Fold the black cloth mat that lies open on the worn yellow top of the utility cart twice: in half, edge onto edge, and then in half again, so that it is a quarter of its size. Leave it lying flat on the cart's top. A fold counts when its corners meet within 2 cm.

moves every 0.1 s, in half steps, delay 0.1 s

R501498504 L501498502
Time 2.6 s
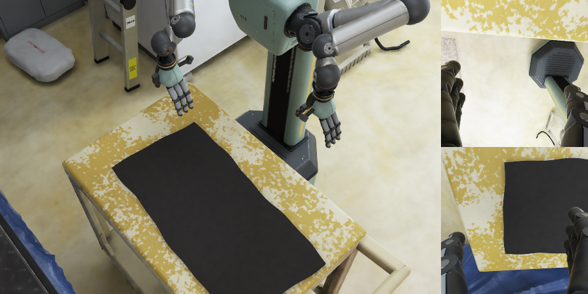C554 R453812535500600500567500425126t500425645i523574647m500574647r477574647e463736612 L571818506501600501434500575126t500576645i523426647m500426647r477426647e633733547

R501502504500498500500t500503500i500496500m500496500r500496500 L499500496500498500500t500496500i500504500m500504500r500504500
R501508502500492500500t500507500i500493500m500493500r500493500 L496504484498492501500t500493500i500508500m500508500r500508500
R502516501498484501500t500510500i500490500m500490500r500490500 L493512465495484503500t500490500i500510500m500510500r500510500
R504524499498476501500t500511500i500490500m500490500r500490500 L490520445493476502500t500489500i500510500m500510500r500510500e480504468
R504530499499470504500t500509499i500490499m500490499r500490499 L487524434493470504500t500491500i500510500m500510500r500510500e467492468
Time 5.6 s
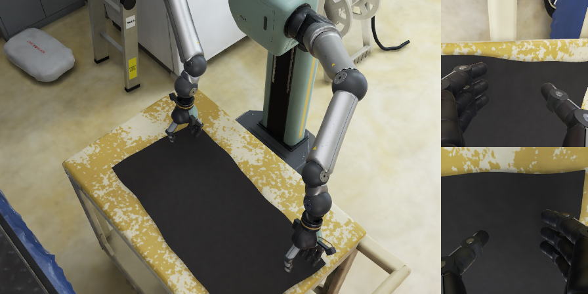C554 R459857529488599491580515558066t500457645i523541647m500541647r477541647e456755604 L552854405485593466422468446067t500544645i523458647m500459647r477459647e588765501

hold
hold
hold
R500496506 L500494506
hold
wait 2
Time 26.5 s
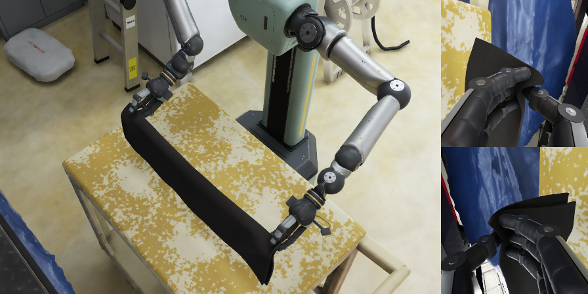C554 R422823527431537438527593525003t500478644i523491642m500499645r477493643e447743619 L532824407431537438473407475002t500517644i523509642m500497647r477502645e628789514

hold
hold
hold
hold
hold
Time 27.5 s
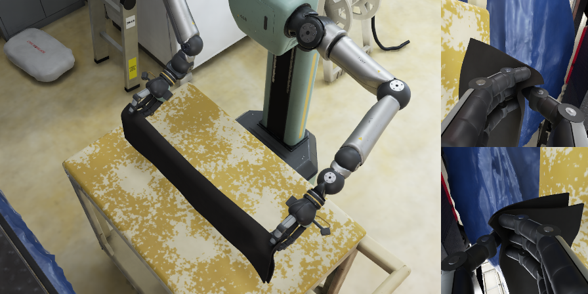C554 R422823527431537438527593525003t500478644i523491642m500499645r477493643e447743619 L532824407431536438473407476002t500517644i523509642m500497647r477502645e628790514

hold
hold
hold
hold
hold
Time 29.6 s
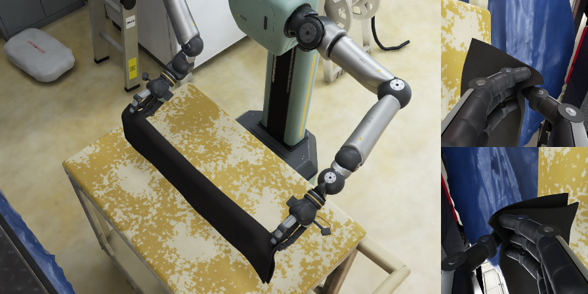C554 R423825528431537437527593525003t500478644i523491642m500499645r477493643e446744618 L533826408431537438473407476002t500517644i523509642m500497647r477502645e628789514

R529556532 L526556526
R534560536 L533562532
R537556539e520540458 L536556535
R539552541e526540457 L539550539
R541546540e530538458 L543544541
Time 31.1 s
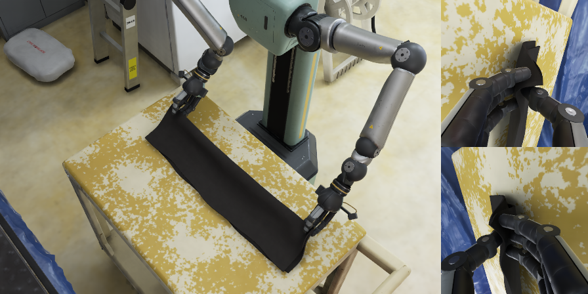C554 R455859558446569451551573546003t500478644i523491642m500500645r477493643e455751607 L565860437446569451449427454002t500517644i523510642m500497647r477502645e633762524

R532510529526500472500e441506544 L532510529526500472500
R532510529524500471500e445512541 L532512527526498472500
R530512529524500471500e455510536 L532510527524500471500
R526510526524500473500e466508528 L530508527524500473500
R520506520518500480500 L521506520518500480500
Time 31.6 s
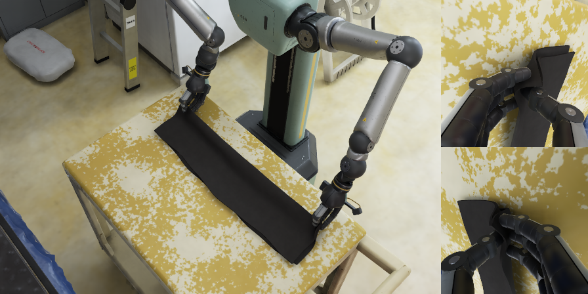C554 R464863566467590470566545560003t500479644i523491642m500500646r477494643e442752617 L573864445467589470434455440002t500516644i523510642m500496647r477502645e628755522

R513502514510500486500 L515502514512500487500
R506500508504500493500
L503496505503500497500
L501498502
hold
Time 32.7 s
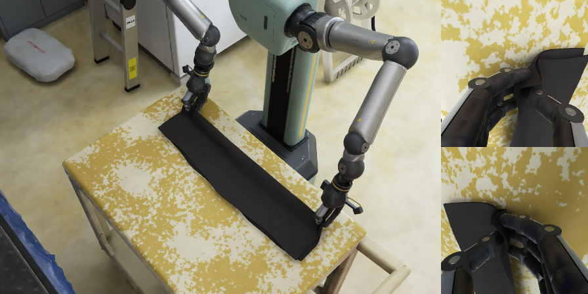C554 R466864568475594477569534563004t500480644i523494643m500502646r477496644e438753620 L576865447475594477430466437003t500516644i523507643m500495648r477500645e624753520

Rt500487502m500524501r500533502 L501492502t500517501i500465503m500477499r500473501
R501494502t500487502i500518501m500517500 Lm500481499r500480500
Rt500493501i500512500m500511500r500513500 L499496504i500487500
Rr500504500 L499496504m500496500r500496500
R501498502m500504500 Lt500501500
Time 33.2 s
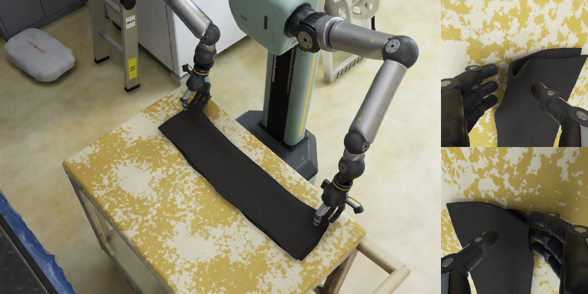C554 R466863568475594477570535563042t500468645i523527647m500528647r477530647e438752621 L576864447475594477430466437044t500532645i523470647m500470646r477470646e624753521

R505496505 L502494507
R513488514 L512486516
R521478522 L523476523
R524466525 L526464526
R521456522 L521454522
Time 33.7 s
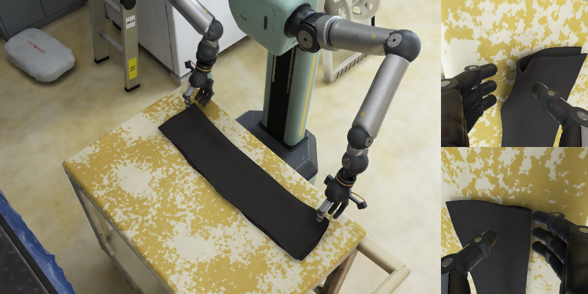C554 R470858572475594476569535563045t500468645i523530647m500531647r477531647e439748622 L580860451475594477430466437045t500532645i523470647m500469647r477469647e626747525

R507444514 L508446508498504499500
R492440508502500499500 L494446498499508496500t500501500i500498500m500499500r500499500
R484456514505500497500e489470543 L489464493500518492500
R479472523505500495500 L490488491499528489500t500502500i500498500m500498500r500498500
R478480529506500493500 L490500491497532489500
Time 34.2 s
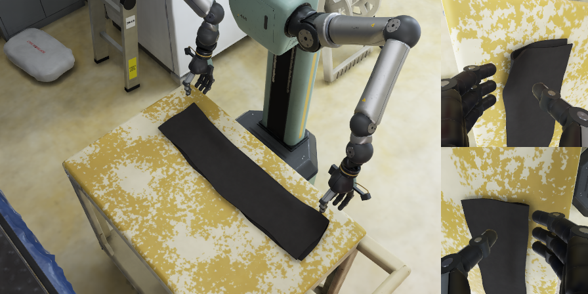C554 R469847575476595478570532564045t500468645i523531647m500531647r477531647e439741629 L580849451476595479423469445046t500533645i523468647m500469647r477469647e624741528

R477482531504500493500 L492502490497534489500t500502500i500498500m500498500
R479482534503500495500 L492502492499534489500t500502500m500498500r500498500
R479482534505500495500 L492502492499534489500i500498500
R477484531505500495500 L492504492499534489500t500502500i500498500m500498500r500498500
R477484533506500493500 L492504492499534489500
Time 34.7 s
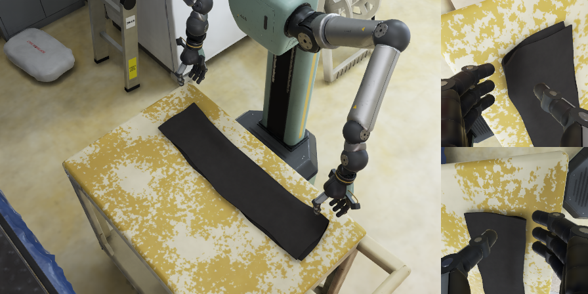C554 R463842584482597483572525565045t500468645i523531647m500531647r477531647e431740645 L577851447481597485406478476051t500535644i523466647m500466646r477466647e613740522

R477482533506500493500 L490502491499534489500t500503500i500498500m500498500r500498500
R477482533505500495500e491494543 L489502493498534491500
R477482533505500495500 L492502492500534492500t500503500i500498500m500497500r500497500
R479484532506500493500 L492502492500534492500m500498500r500498500
R477484531506502493500 L492502492500534492500t500503500i500497500m500497500r500497500
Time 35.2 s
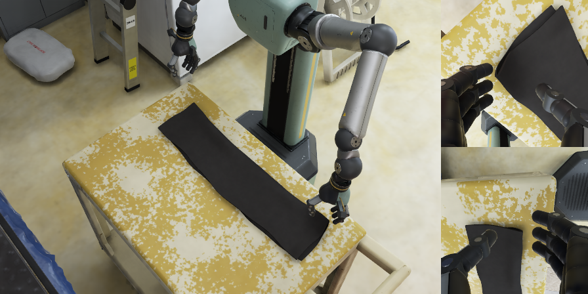C554 R456837593488599488573517567045t500468645i523531647m500531647r477531647e427740658 L575853444486599491401486508056t500538644i523464647m500464646r477464647e603739517

R477484531505502495500 L490502491500534492500t500502500i500498500m500499500r500499500
R477482533505500495500 L490504491502536492500t500503500i500497500m500498500r500498500
R477482533505500495500 L492504492502536492500
R479482532506500493500 L492502492502534494500t500503500i500497500m500497500r500497500
R479482532506500493500 L492502492502534494500t500501500i500499500m500498500r500498500
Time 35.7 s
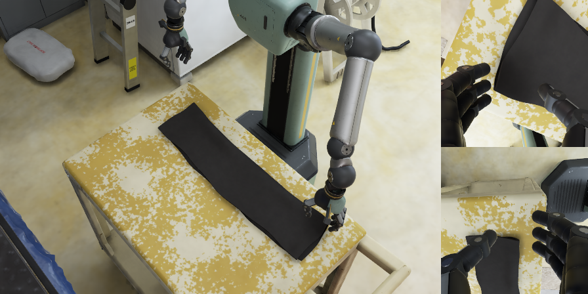C554 R451833600492599493574511567045t500468645i523531647m500531647r477531647e426740668 L573854441490599497407492537061t500540644i523461647m500462646r477462646e594740513

R477484533505500495500e503496536 L492502492502534494500t500502500i500498500m500497500r500497500
R477484533505500495500e507490535 L490502491503536497500m500498500r500498500
R479482532505500495500e508492531 L492502492503536497500t500503500i500497500m500497500r500497500
R479484532505500495500e509490529 L494504492503534495500t500502500i500498500m500499500r500499500
R483486526503500495500e508492523 L493502494503526497500t500502500i500498500m500498500r500498500
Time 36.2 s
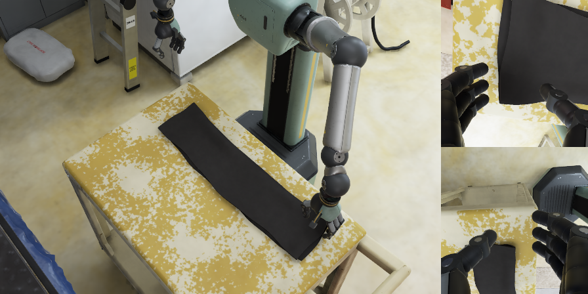C554 R445829608498600498574503567045t500468645i523531647m500531647r477531647e426740678 L570856439494600502425494565067t500543644i523459647m500458646r477458646e585743510

R487490519503500497500 L495498497502518499500
L498498499501510498500
L499498502500504500500
hold
hold
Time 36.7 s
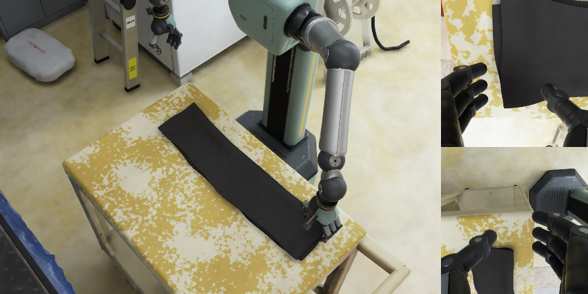C554 R443827611500600500574500567045t500468645i523531647m500531647r477531647e427739682 L569856437496600505433494574069t500544644i523458647m500457646r477457646e580745508

R499498504 L496498515
L491500533
L487502548
L486506552
L494520544
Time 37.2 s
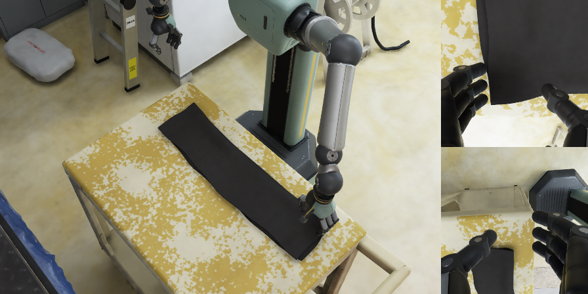C554 R442827611500600500574500567045t500468645i523531647m500531647r477531647e427739683 L567857446496600505433494574069t500544644i523458647m500457646r477457646e581740511

L507534529
L514538518
L515538514
L510528511
L504516509
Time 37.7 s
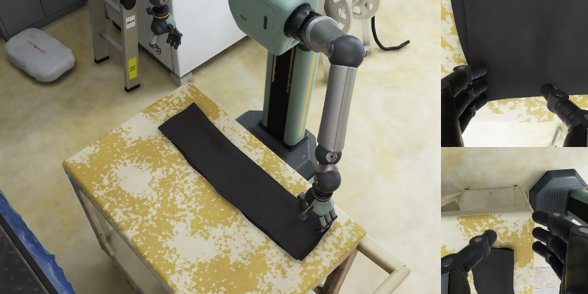C554 R442827611500600500574500567045t500468645i523531647m500531647r477531647e427739682 L569866451496600505433494574069t500544644i523458647m500457646r477457646e582742510

L501500504
L500488500
L497474489
L492466475
L490470452
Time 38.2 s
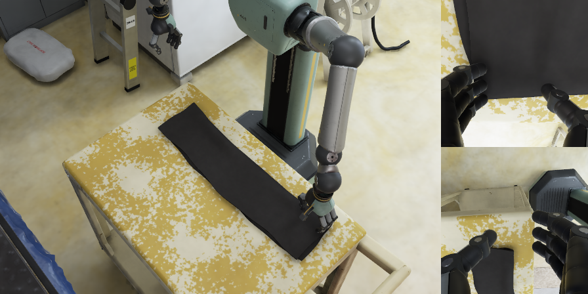C554 R442827611500600500574500567045t500468645i523531647m500531647r477531647e427739682 L569864449496600505433494574069t500544644i523457647m500457646r477457646e582743510

L489482433498502499500
L492492438
L496494453500502500500
L500494477
hold
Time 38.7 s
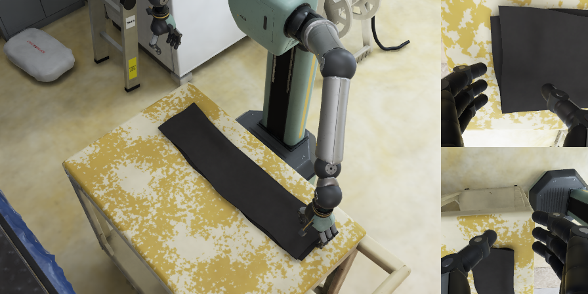C554 R442827611500600500574500567045t500468645i523531647m500531647r477531647e427739682 L567861434496600505434494575069t500544644i523457647m500457646r477457646e578750506

hold
hold
L499510502t500502500i500499500m500499500r500499500
L498526499i500498500m500498500r500498500
L498536499
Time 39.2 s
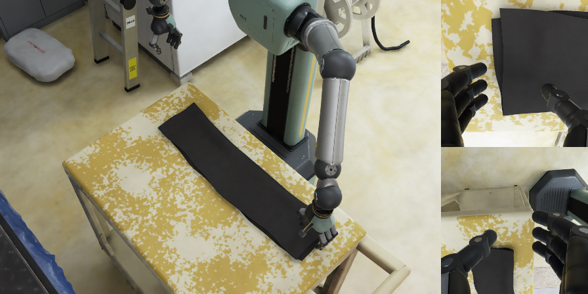C554 R442827611500600500574500567045t500468645i523531647m500531647r477531647e427739683 L566864434496600505434494575070t500545644i523457647m500457646r477457646e577753504

L500538500m500499500r500499500
L499528502
L501516504
hold
Lt500501501
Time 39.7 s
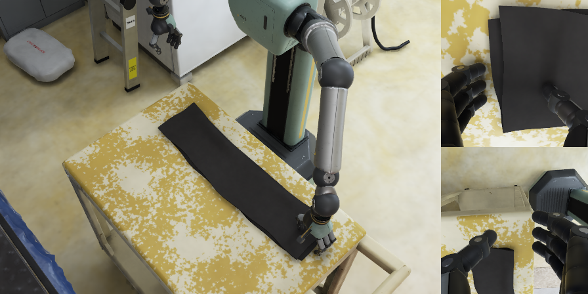C554 R442827611500600500574500567045t500468645i523531647m500531647r477531647e427739683 L566870433496600504434494575072t500545644i523456647m500456646r477456646e577757503

Lt500498501i500502500m500502500r500502500
Lt500495500i500505500m500505500r500505500
Lt500495500
Lt500495500i500505500m500505500r500505500
Lt500495500i500505500m500505500r500505500
Lt500495500i500505500m500505500r500505500
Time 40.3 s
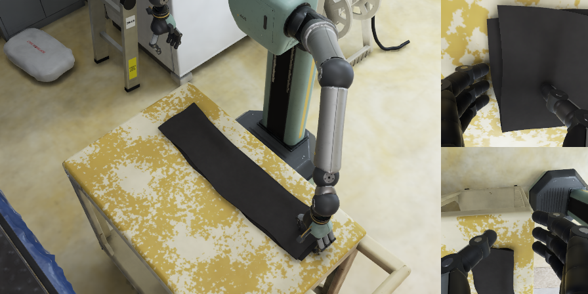C554 R442827611500600500574500567045t500468645i523531647m500531647r477531647e427739682 L566870434496600505434494575065t500543645i523461647m500460646r477460646e577757503

Lt500495500i500505500m500505500r500505500
Lt500495500i500505500m500505500r500505500
Lt500495500i500505500m500505500r500505500
Lt500495500i500505500m500505500r500505500
Lt500495500i500505500m500505500r500505500
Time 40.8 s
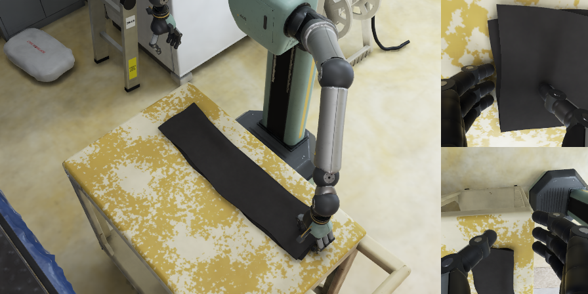C554 R442827611500600500574500567045t500468645i523531647m500531647r477531647e427739682 L566870434496600505434494575055t500540645i523468647m500468646r477467646e577757503

Lt500495500i500505500m500505500r500504500
L502502501t500495500i500505500m500505500r500504500
Lt500499500i500505500m500505500r500504500
Li500505500m500505500r500504500
Li500505500m500505500r500504500
L501502502t500499500i500505500m500505500r500504500
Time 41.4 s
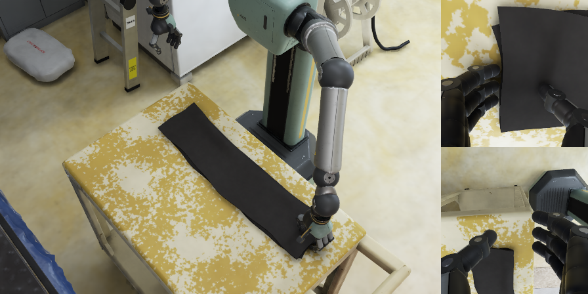C554 R442827611500600500574500567045t500468645i523531647m500531647r477531647e427739682 L566870433496600505434493575049t500540645i523474647m500473647r477472646e577757502

Lt500499500i500505500m500505500r500504500
Li500505500m500505500r500504500
Li500506500m500506500r500504501
Lt500499500i500506499m500506499r500504500
Li500506499m500506499r500505500
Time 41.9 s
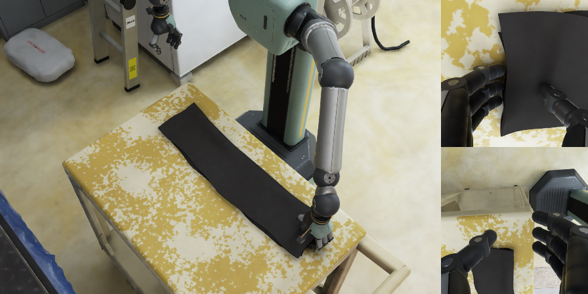C554 R442827611500600500574500567045t500468645i523531647m500531647r477531647e427739682 L566870433496600505434494575044t500541645i523481647m500479647r477478647e577757502

Li500506500m500506500r500506500
Lt500499500m500505500
Li500505500m500505500r500505500
Li500506500m500506500r500506500
Li500506500m500506500r500506500
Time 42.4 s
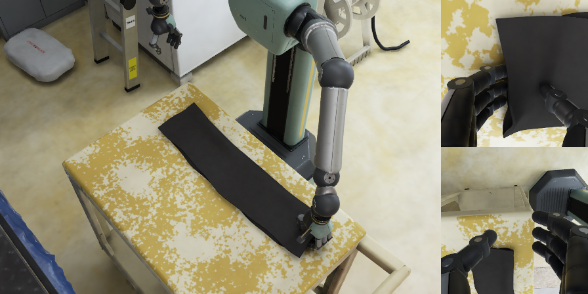C554 R442827611500600500574500567045t500468645i523531647m500531647r477531647e427739682 L566870433496600505434493575038t500541644i523487647m500485647r477484647e577757502

Li500506500m500506500r500506500
Li500507499m500507499r500506499
Li500507499m500507499r500506499
Li500507499m500507499r500506499
Lt500500501m500506500r500505500
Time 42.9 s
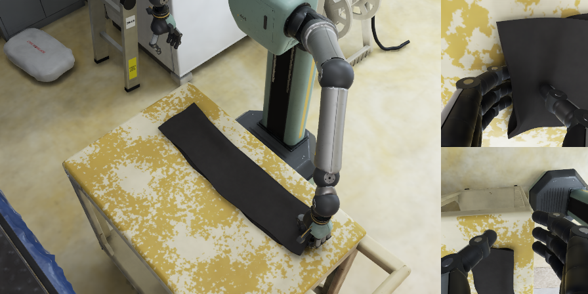C554 R442827611500600500574500567045t500468645i523531647m500531647r477531647e427739682 L566870433496600505434493575030t500541644i523495647m500494647r477492647e577757502

Li500504500m500506500r500505500
Lr500505500
Lt500495500i500502499m500503499r500502499
Lt500485498i500506497m500506496r500506497
Lt500476495i500510494m500510494r500510494
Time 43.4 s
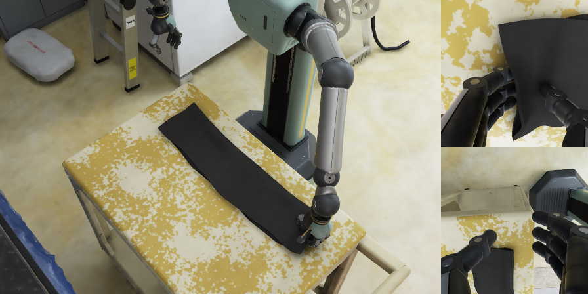C554 R442827611500600500574500567045t500468645i523531647m500531647r477531647e427739682 L566870433496600505434493575025t500542645i523500647m500499647r477497647e577757502

Lt500474494i500511494m500511494r500511494
Lt500478494r500510496
Lt500480495i500505498r500509497
Lr500510496
hold
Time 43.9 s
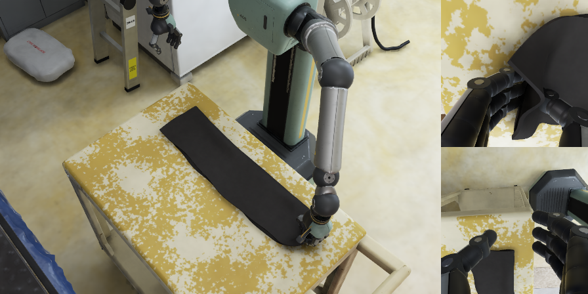C554 R442827611500600500574500567045t500468645i523531647m500531647r477531647e427739682 L566870434496600505434493575006t500529643i523508642m500505643r477503645e577757503

Lt500481495
Lr500509496
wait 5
L504494501
L504482499
L507462498499500498500
L509442496497500497500t500482494
L513422491495500497500t500482494
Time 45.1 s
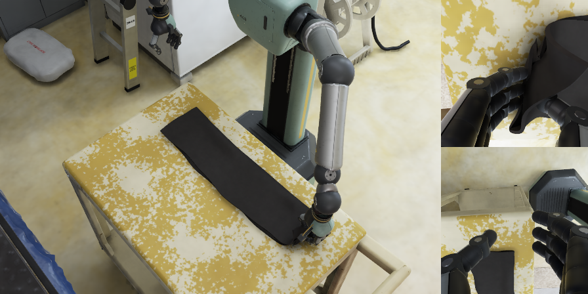C554 R442827611500600500574500567045t500468645i523531647m500531647r477531647e427739682 L567865433497600504434494575005t500528644i523506643m500505644r477504645e577755504

L517410484495500497500
L520406480495500495500
L523402477495500495500
L525398476495500495500
L525400478495500495500i500506497
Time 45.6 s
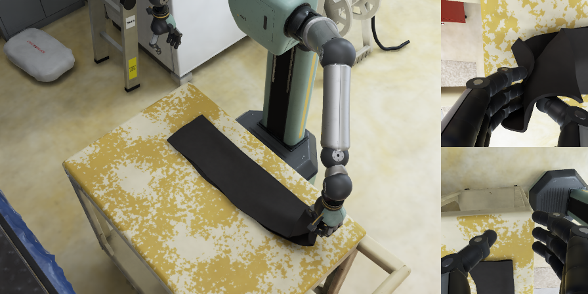C554 R442827611500600500574500567045t500468645i523531647m500531647r477531647e427739683 L572840427500600499434501575004t500527644i523506644m500505644r477505644e577744509

L525398476493500494500
L525400478493500494500
L524406480495500495500
L522412481495500495500
L516434486
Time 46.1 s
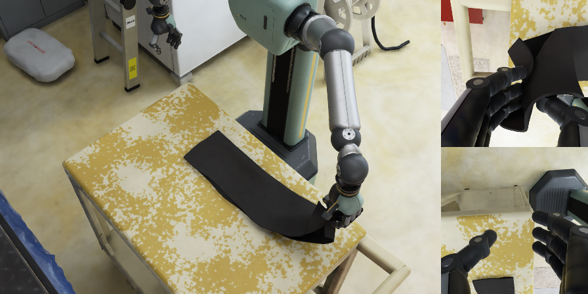C554 R442827611500600500574500567045t500468645i523531647m500531647r477531647e427739683 L579814420505600494434508575004t500527644i523505644m500505644r477505644e575739512

L511456490499500498500
L507478498499500498500
hold
hold
hold
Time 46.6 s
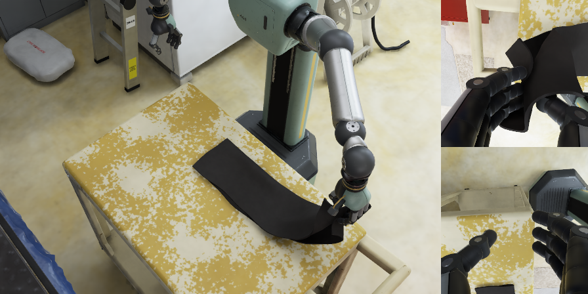C554 R442827611500600500574500567045t500468645i523531647m500531647r477531647e427739683 L581806417507599492434510575004t500527644i523505644m500505644r477505644e575739512

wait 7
L493498512
L484498521e493494504
L473496530499498502500e493496504
L463498544e496492507
L457500551500498500500e501484513
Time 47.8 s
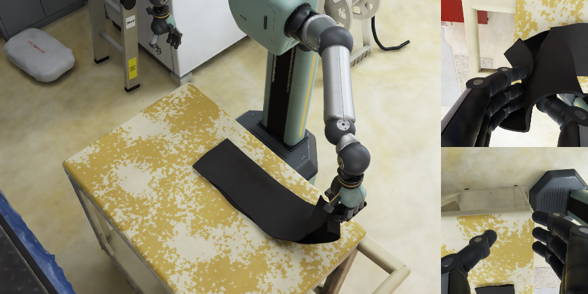C554 R442827611500600500574500567045t500468645i523531647m500531647r477531647e427739683 L577806421506600492434510574004t500527644i523505644m500505644r477505644e574737514

L449502561501496498500e507474519
L437502574e514468526
L428500582502496501500e519466530
L428500584502496501500e520474526
L426502584500496500500e520482520
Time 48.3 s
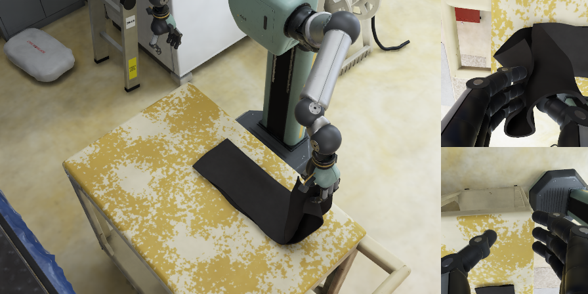C554 R442827611500600500574500567045t500468645i523531647m500531647r477531647e427739682 L562807438507599492432510572004t500527644i523505644m500505644r477505644e579728521

L424506583500496500500e515488514
L430516576502496501500e515502500
L435530574e513510491
L438544568501498502500
L441556567e504524478
